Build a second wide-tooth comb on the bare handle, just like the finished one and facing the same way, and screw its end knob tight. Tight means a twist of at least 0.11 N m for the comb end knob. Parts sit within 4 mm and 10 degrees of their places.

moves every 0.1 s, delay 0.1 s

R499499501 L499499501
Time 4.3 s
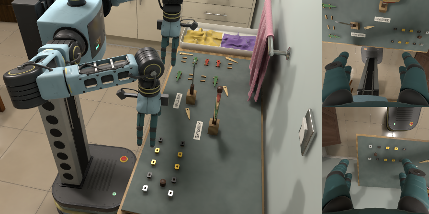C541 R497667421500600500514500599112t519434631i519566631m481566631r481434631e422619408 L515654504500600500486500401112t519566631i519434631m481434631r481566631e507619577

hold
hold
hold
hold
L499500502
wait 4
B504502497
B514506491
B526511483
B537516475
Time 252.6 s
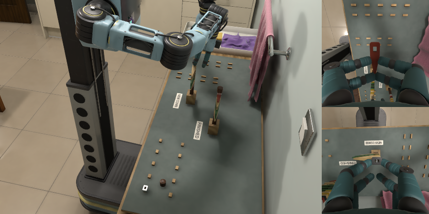C541 R548683532482598505525500597015t518486631i519517631m481510630r481490629e516629465 L556683577500600500597500476008t519511609i519487609m481495607r481506607e528620647

R499504499
R499505499
R498506500
R498506499
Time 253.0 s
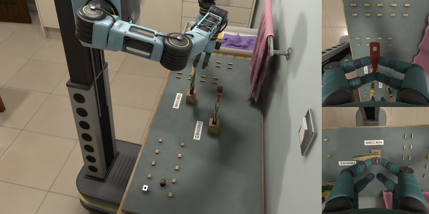C541 R549685532482598505525500597015t518486631i519517631m481510630r481490629e516629465 L556683577500600500597500476008t519511609i519487609m481495607r481506607e528620647

R498505499
R499504498
R499502499
hold
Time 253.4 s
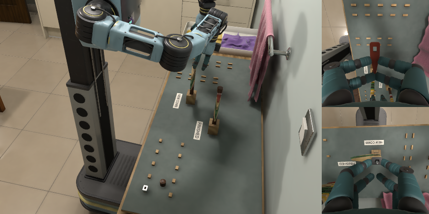C541 R548687532482598505525500597015t518486631i519517631m481510630r481490629e516630465 L556683577500600500597500476008t519511609i519487609m481495607r481506607e528620647

Rt500502499i499496499
Rt500501500i500499500
Rt500499500i500501500m500501500r500499500
Rt500497500i500503500m500504500r500496500
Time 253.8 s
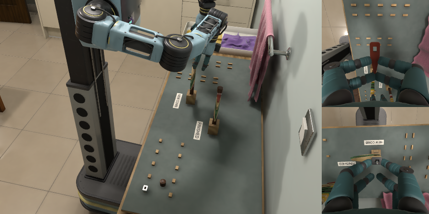C541 R548687532482598505525500597016t518486631i519518631m481510630r481490629e516631465 L556683577500600500597500476008t519511609i519487609m481495607r481506607e528620647

Rt500495500i500505500m500506500r500494500
Rt500490500i500509500m500512501r500489501
Rt500492500i500505500m500511501r500490501
Rr500492501
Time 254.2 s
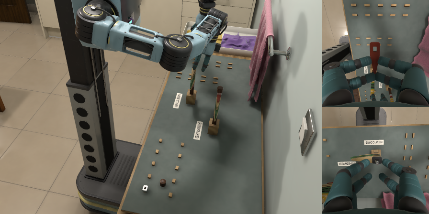C541 R548687532482598505525500597029t518478631i519524631m481518630r481482630e516631465 L556683577500600500597500476008t519511609i519487609m481495607r481506607e528620647

Rm500505501r500495501
Ri500499500
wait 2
R498491499
R498482498
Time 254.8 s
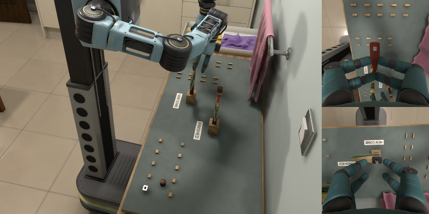C541 R548687532482598505525500597033t518475631i519525631m481524631r481476631e516631465 L556683577500600500597500476008t519511609i519487609m481495607r481506607e528620647

R497472496
R496469492t500501500
R493475483499504498500e498486482
R490485473498508497500i500498500m500499500r500501500 L498499499
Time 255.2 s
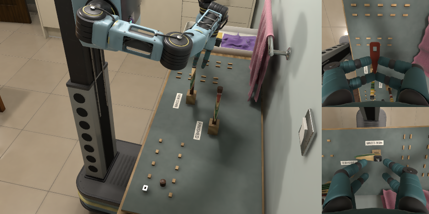C541 R548679531482598505525499597033t518475631i519524631m481524631r481476631e516628463 L556683577500600500597500476008t519511609i519487609m481495607r481506607e528620647

R487495464497511496500i500499500 L497499494
R485501458497512495500i500498500 L495498487
R485505455497512495500t500501500i500499500 L493497480
R485507455498512495500i500498500m500499500 L492497476
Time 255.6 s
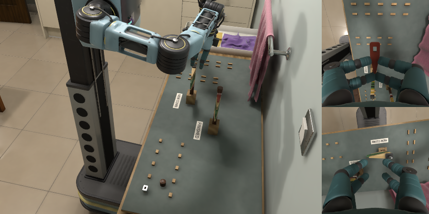C541 R545676521488599504536500593031t518476631i519523631m481523631r481477631e513625452 L556683576500600500597500476008t519511609i519487609m481495607r481506607e529621646

R485507455498512495500t500504499i500493498m500493498r500506499 L491497474
R485505456497513495500t501500500i500499500m500499500r500500501 L491497473
R485505455497513496500t500504499i500494498m500494498r500506498 L490496472
R485505455497513496500t500500501i500503501m500502501r500499501 L489495472
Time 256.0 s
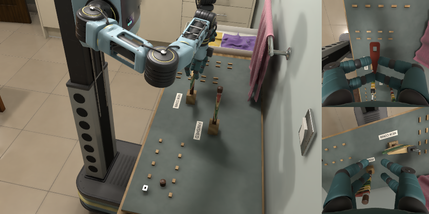C541 R540678506495600503549500587024t518479631i519519631m481520630r481480631e503626438 L553682567500600500597500476008t519511609i519487609m481495607r481506607e534622641

R484509456497514496500e467498468 L489496472e519500478
R483513458498515497500 L490496472
R484517460498517499500i500502500 L491497472
R485519461499519500500r500499500 L491497473
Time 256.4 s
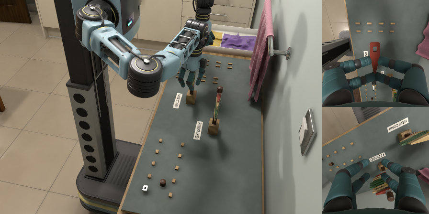C541 R534681491501600501563499578026t519479631i519521631m481521631r481479631e492626426 L550680558500600500597500476008t519511609i519487609m481495607r481506607e541623633

R486521462499521500500 L491497473
R487522463500521500500 L491496473
R487522464500521500500 L491497472
R487522464500521500500 L492498472
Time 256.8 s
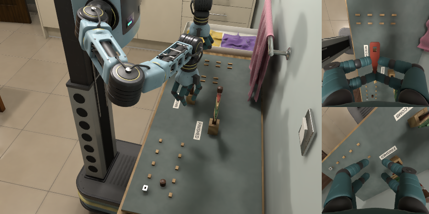C541 R529688477501600500579499561027t519478631i519522631m481522631r481478631e479627419 L547679548500600500597500476008t519511608i519487609m481495607r481506607e546624624

R487522464500521500500 L492500472
R488522463499521500500 L493501473
R488522463499521500500 L492501472
R487523462499521500500 L492502471
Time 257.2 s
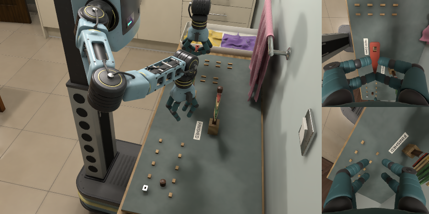C541 R525696465501600500592499539027t519478631i519522631m481522631r481478631e468628415 L544679539500600500597500476008t519511608i519487609m481495607r481506607e550625614

R487523463500522500500 L492503471
R487521463500521500500 L493505474
R485519463500518500500 L495507481
R483516462500515500500 L497508487
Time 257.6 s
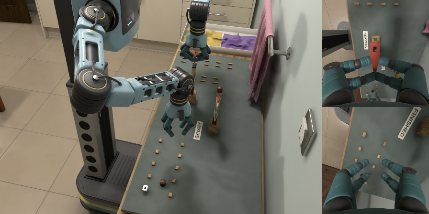C541 R521704452500600500599500515027t519478631i519522631m481522631r481478631e458627413 L541680529500600501597500476007t519511608i519487609m481495607r481506607e552626604

R480514463499512500500 L498508492
R478512463499510500500 L499507495
R477511463499509500500
R476511462500509500500
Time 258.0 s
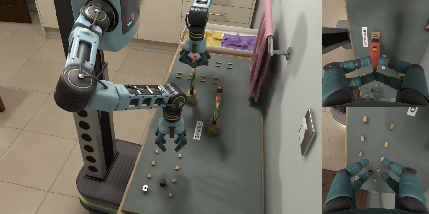C541 R514710439500600500600500499027t519478631i519522631m481522631r481478631e448625413 L541683524500600500597500476007t519511608i519487609m481495607r481506607e552628600

R477511461500508500500 L499500501
R477511462500508500500
R477511462499508500500
R476511463499508500500
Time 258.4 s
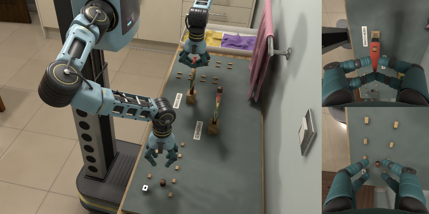C541 R506714425500600500599500489027t519478631i519522631m481522631r481478631e440621413 L541684524500600500597500476007t519511608i519487609m481495607r481506607e552628600

R475513464499508500500
R476515466500507500500
R478519473500505500500
R482521482
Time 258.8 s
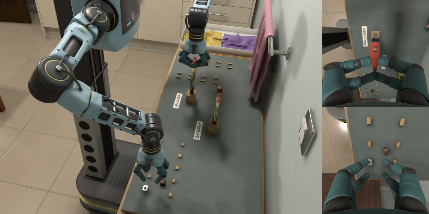C541 R498718413500600500598500479027t519478631i519522631m481522631r481478631e435619414 L541684524500600500597500476007t519511608i519487609m481495607r481506607e552628600

R486518490
R491513495
R494507498
hold
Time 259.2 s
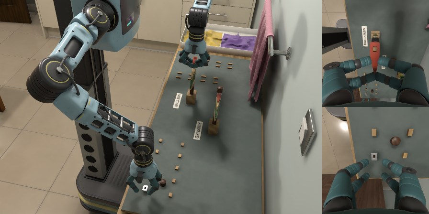C541 R492725407500600500597500477027t519478631i519522631m481522631r481478631e435619414 L541684524500600500597500476007t519511608i519487609m481495607r481506607e552628600

hold
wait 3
R500499502 L499500502
R501499503 L500500503
hold
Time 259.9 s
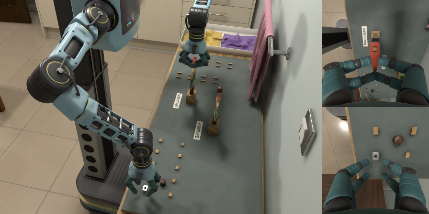C541 R492726407500600500597500477027t519478631i519522631m481522631r481478631e435619414 L541684524500600500597500476007t519511608i519487609m481495607r481506607e552628600

hold
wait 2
L499500502
L499501502
L499502502
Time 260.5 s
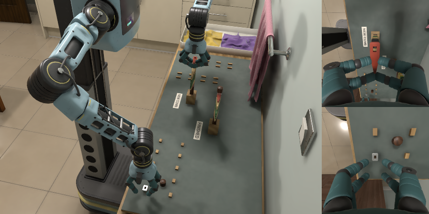C541 R492726408500600500597500477027t519478631i519522631m481522631r481478631e435619414 L541684525500600500597500476007t519511608i519487609m481495607r481506607e552628600

L499503501
L500505501
L500506501
L500506502
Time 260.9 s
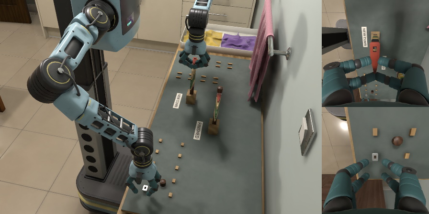C541 R492726408500600500597500477027t519478631i519522631m481522631r481478631e435619414 L541685525500600500597500476007t519511608i519487609m481495607r481506607e552629600

L500506502
hold
L499502501
hold
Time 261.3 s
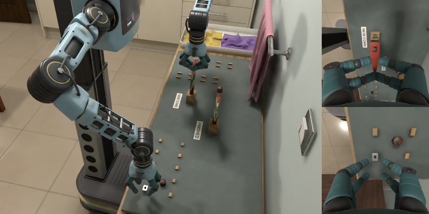C541 R492726408500600500597500477027t519478631i519522631m481522631r481478631e435619414 L541687525500600500597500476007t519511608i519487609m481495607r481506607e552630600

hold
hold
R499503502t500501500i500499500m500499500r500501500 L499503502
R499507502 L499506502
R499511502 L499509501
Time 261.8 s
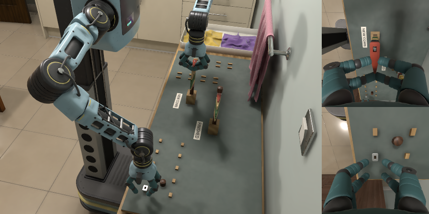C541 R492727408500600500597500477026t519479631i519522631m481521631r481478631e435619414 L541688525500600500597500476007t519511608i519487609m481495607r481506607e552630600

R500513501r500501500 L500509501
R500514501
R500514501 Lt500496497i500507496m500505497r500495497
R499511501 Lt500499499i500502499m500502499r500498499
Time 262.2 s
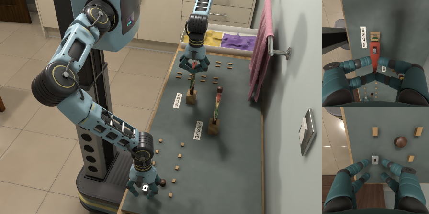C541 R492731408500600500597500477025t519479631i519521631m481521631r481479631e438622414 L541691525500600500597500476007t519511608i519487609m481495607r481506607e551631600

R499508502 Lt500501500i500499500m500499500r500501500
Lt500503500i500497500m500497500r500503500
Lt500505500i500495500m500495500r500505500
L499500501t500511500i500489499m500487500r500513500
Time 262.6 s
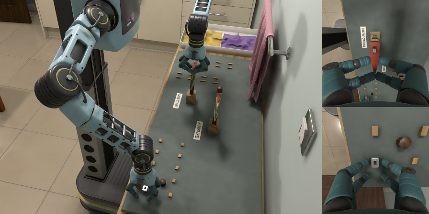C541 R492734408500600500597500477025t519479631i519521631m481521631r481479631e439623413 L541691525500600500597500476012t519513609i519485609m481492608r481508608e551631600

Rt500506500i500495500m500495500r500506500 Lt500508500i500492500m500487501r500513501
Ri500490500 Li500497500
Rt500506500i500495500m500495500r500506500
Rt500505500i500495500m500495500r500506500
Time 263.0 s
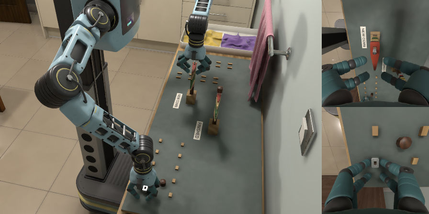C541 R492734408500600500597500477015t519484632i519516631m481517631r481484631e439623413 L541691525500600500597500476028t519522609i519477609m481480609r481520609e551631600

Rt500501500i500501500m500495500
Rt500505497i500492497m500493497r500507497
Rt500510495i500484493m500488494r500512494
Rt500513494i500479490m500484491r500516491
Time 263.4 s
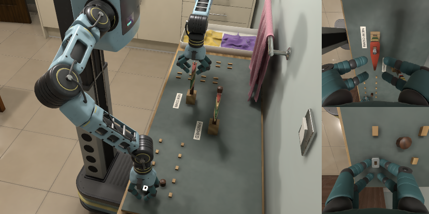C541 R492734408500600500597500477012t519487631i519515631m481511630r481490630e439623413 L541691525500600500597500476028t519522609i519478609m481479609r481521609e551631600

Rm500488494
Ri500480491r500510495
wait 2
R499498501 L499493501
R499496501 L500485501e502490500
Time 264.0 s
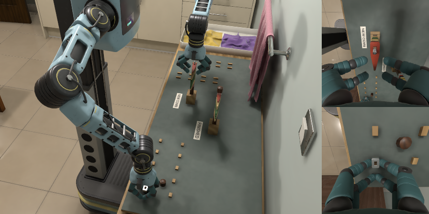C541 R492734408500600500597500477010t519487630i519514630m481506627r481495628e439623413 L541691525500600500597500476028t519522609i519478609m481479609r481521609e551631600

R499493501 L500475501
R500491501 L500469502
R500488501 L500469506
R501485501 L502474512
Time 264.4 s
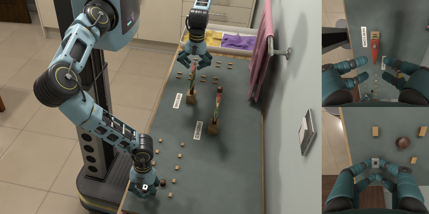C541 R492733408500600500597500477010t519487630i519514630m481506627r481495628e439622413 L541684525500600500597500476028t519522609i519478609m481479609r481521609e552627600

R505482503 L504484521
R511479507 L505491529
R517476512 L506496535
R522473517 L506497537
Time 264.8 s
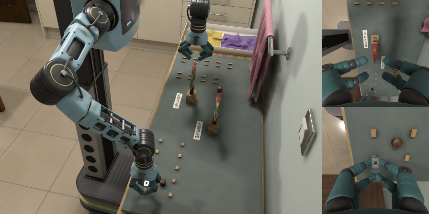C541 R494727409500600500597500477010t519487630i519514630m481506627r481495628e437620414 L543677530500600500597500476028t519522609i519478609m481479609r481521609e552624606

R525474523 L507497537
R526476529 L508496537
R525480535 L509496537
R524482539500501500500 L509496537
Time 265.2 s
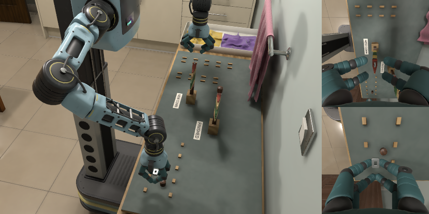C541 R502719415500600500597500477010t519487630i519514630m481506627r481495628e438620413 L546676542500600500597500476028t519522609i519478609m481479609r481521609e548623619

R523484540 L509497537
R522484540 L509497537
R522485539e524507499 L509497538
R521485539 L508497538
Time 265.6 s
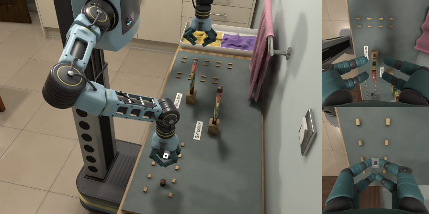C541 R511713428500600500597500476010t519487630i519514630m481506627r481495628e444623413 L549675555500600500597500476028t519522609i519478609m481479609r481521609e542622631

R521486538 L508497538
R521485538 L508497537
R520484539 L508497537
R517482540 L507497536
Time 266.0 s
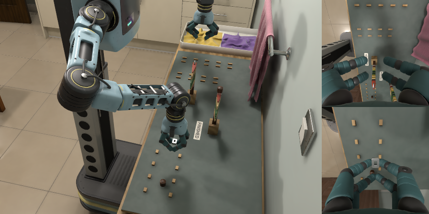C541 R519708441500600499597500476010t519487630i519514630m481506627r481495628e453626413 L553674567500600500597500476028t519522609i519478609m481479609r481521609e534620642

R514481541 L506497533
R511481541 L505498528
R509480541e529502507 L503498521
R508479541 L502498515
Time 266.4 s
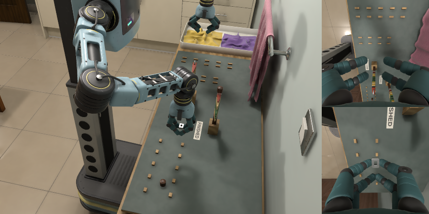C541 R525702454500600499597500476010t519487630i519514630m481506627r481495628e462628414 L556673579500600500597500476028t519522609i519478609m481479609r481521609e525619649

R507478541
R505478541
R505478541
R505477540
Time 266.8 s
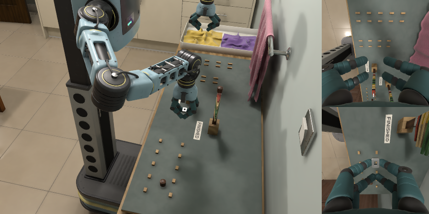C541 R528694469500600499597500476010t519487630i519514630m481506627r481495628e473629417 L557673583500600500597500476028t519522609i519478609m481479609r481521609e523618651

R506477540
R506478540e534497518
R506477541
R506477541
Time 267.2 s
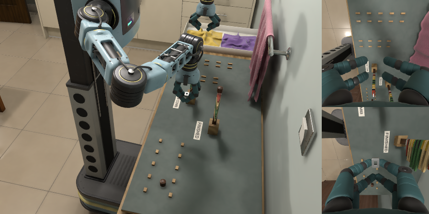C541 R531687482500600499597500476010t519487630i519514630m481506627r481495628e484629422 L557673583500600500597500476028t519522609i519478609m481479609r481521609e523618651

R507478542
R507480542
R508484542
R508487543
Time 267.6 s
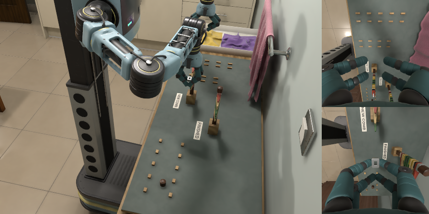C541 R534679497500600499597500476010t519487630i519514630m481506627r481495628e496627430 L557673583500600500597500476028t519522609i519478609m481479609r481521609e523618651

R508492544
R507496545
R507499548e525498541
R508500550
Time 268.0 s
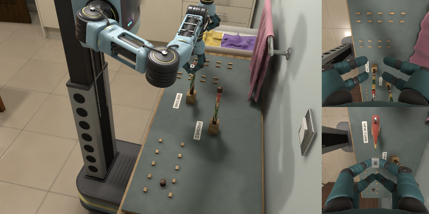C541 R537676512499600499597500476010t519487630i519514630m481506627r481495628e507627442 L557673583500600500597500476028t519522609i519478609m481479609r481521609e523618651

R507502543
R506504532
R503507520
R502507511
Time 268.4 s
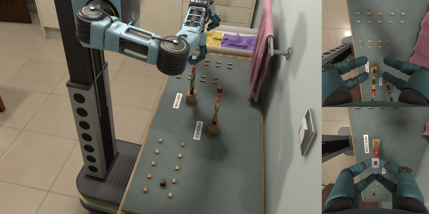C541 R541677527499600499597500476010t519487630i519514630m481506627r481495628e514627456 L557673583500600500597500476028t519522609i519478609m481479609r481521609e523618651

R500505505
hold
hold
hold
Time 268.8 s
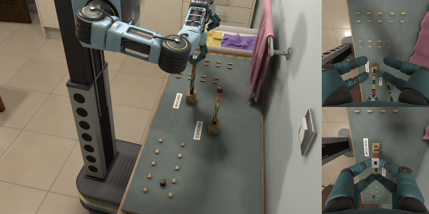C541 R542679530500600499597500476010t519487630i519514630m481506627r481495628e515628459 L557673583500600500597500476028t519522609i519478609m481479609r481521609e523618651

R499500499500500499500t500511496i500479490
hold
hold
R498499499 L498499498
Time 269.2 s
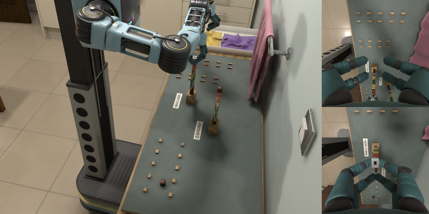C541 R542679530501600499597499476010t519487631i519513630m481506627r481495628e515628459 L557673583500600500597500476028t519522609i519478609m481479609r481521609e523618651

hold
L498499498
hold
hold
hold
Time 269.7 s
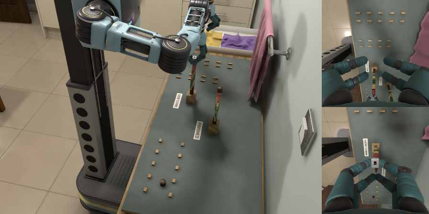C541 R542679530501600499597499476010t519487631i519513630m481506627r481495628e515628459 L556673582500600500597500476028t519522609i519478609m481479609r481521609e523618651

R500500499
R502500498
R502501498
R501502498
R499503498
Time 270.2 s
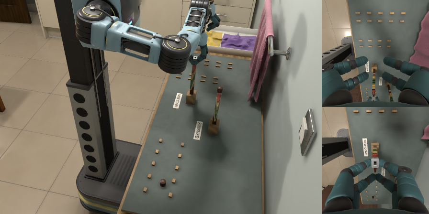C541 R542679530501600499597499476010t519487631i519513630m481506627r481495628e515628459 L556673582500600500597500476028t519522609i519478609m481479609r481521609e523618651

R499504498
R499505499
R499505499
R499506499
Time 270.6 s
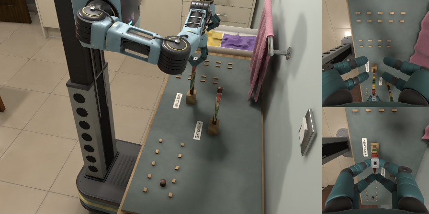C541 R543680530501600500597499476010t519487631i519513630m481506627r481495628e515628458 L556673582500600500597500476028t519522609i519478609m481479609r481521609e523618651

R499507499
R499506499t500512495i500482491
Rt500510496i500488495m500491496r500509496
Ri500494499m500490496r500509496
